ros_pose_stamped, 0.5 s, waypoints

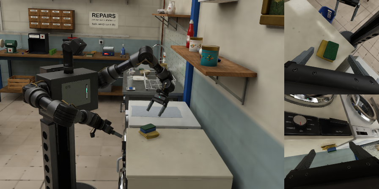R 361 131 60, 17 79 -58, -98 21 0, 110. L 450 402 159, -9 -59 -80, -99 16 0, 110. Camera 1528 -956 806, -63 72 -29, 74 67 4
right_pose: {position: {x: 0.3608, y: 0.1311, z: 0.0598}, orientation: {x: -0.559, y: 0.693, z: 0.286, w: 0.355}}
right_gripper: {position: 0.1096}
left_pose: {position: {x: 0.4499, y: 0.4024, z: 0.1593}, orientation: {x: 0.616, y: -0.723, z: 0.203, w: 0.239}}
left_gripper: {position: 0.1100}

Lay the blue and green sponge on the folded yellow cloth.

right_pose: {position: {x: 0.3612, y: 0.1320, z: 0.0595}, orientation: {x: -0.559, y: 0.693, z: 0.286, w: 0.354}}
right_gripper: {position: 0.1100}
left_pose: {position: {x: 0.4513, y: 0.4081, z: 0.1683}, orientation: {x: 0.625, y: -0.720, z: 0.198, w: 0.227}}
